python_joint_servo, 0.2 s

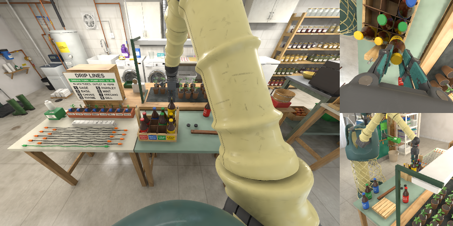R joints 144 0 -16 97 11 -49 97, 766 -366 1078, -1 -2 -100, 88 -47 0, 27. Torso joints 653. Base. Camera 128 -38 1514, 70 -34 -62, -44 -90 0
arm.servo_j([2.509, -0.005, -0.279, 1.691, 0.200, -0.848, 1.699])
arm.gripper.move(0.027)
torso.move(0.653)
base.move(0.000, 0.000, 0.000)

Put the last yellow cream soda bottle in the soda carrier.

arm.servo_j([2.488, -0.002, -0.275, 1.697, 0.205, -0.822, 1.696])
arm.gripper.move(0.000)
